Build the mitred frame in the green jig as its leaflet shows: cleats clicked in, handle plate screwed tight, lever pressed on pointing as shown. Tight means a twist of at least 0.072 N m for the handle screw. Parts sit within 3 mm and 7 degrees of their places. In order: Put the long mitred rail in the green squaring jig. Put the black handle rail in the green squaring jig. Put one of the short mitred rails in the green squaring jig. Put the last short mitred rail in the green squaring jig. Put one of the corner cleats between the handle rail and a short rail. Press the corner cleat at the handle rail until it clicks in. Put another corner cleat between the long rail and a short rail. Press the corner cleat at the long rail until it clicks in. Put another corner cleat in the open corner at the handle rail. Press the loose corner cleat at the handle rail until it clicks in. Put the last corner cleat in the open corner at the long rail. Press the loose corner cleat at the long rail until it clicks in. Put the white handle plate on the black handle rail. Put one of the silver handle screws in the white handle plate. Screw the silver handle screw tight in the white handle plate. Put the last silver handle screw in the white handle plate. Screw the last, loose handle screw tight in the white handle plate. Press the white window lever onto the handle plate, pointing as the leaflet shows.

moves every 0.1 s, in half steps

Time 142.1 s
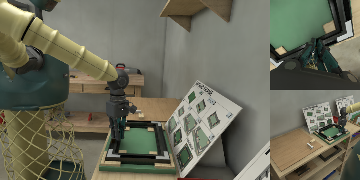C514 R485591416499600500431500428008e389474375

R500498502500498498497
R498498500500508498500
R494498497500544500500
R487498493500584500500e494484504
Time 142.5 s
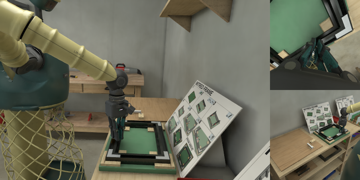C514 R484591415500600500421500439008e388473376

R483498493500600500500e490480505
R482498496500604500500e495474510
R482498500500602500500e499468516
R484498505500600500500e502466518
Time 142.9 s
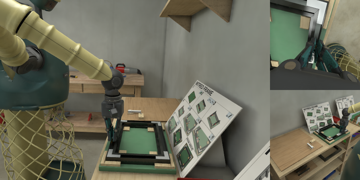C514 R480591414501600500402501521008e387467377

R485498507500600502500e508464523
R487498511500598502500e512462527
R491498511500580500505e512468523
R497498506500540500500
